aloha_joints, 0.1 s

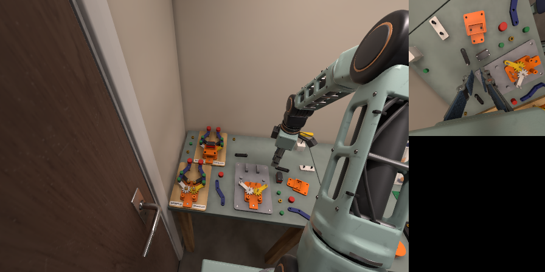R joints 18 42 12 103 -13 37 -72, 518 -76 881, -1 0 -100, -96 28 1, 20. Torso joints 400. Base. Camera -1 146 1537, 68 10 -73, 14 -99 0
[0.319, 0.726, 0.211, 1.797, -0.229, 0.649, -1.264, 0.15, 0.400, 0.000, 0.000, 0.000]

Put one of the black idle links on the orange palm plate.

[0.350, 0.798, 0.217, 1.724, -0.260, 0.649, -1.341, 0.15, 0.400, 0.000, 0.000, 0.000]
